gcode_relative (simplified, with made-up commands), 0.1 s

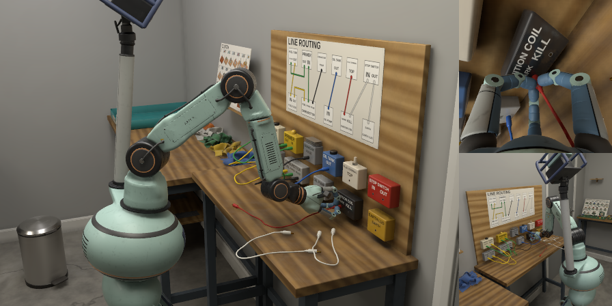R 566 -207 48, 92 -2 -39, -39 1 -92, 6, tips 0 -7 129, 12 5 132, -12 4 132. Base. Camera -291 -1508 714, 33 90 -29, 94 -35 -2

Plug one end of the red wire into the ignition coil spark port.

G91 G1 X0.0 Y0.0 Z0.0 A0.0 B0.0 C0.0 S6.8
